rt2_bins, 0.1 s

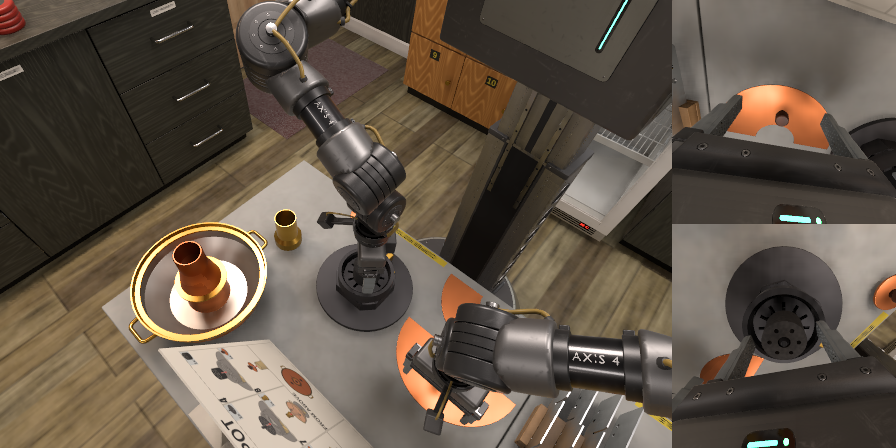R 407 -42 86, 0 0 -100, -67 -74 0, 86. L 478 209 65, 0 0 -100, 10 -100 0, 110. Base. Camera 732 226 809, -39 -44 -81, -75 66 1

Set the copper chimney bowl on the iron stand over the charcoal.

0 132 125 137 128 128 128 55 128 128 128 128 128 128 0 128 128 128
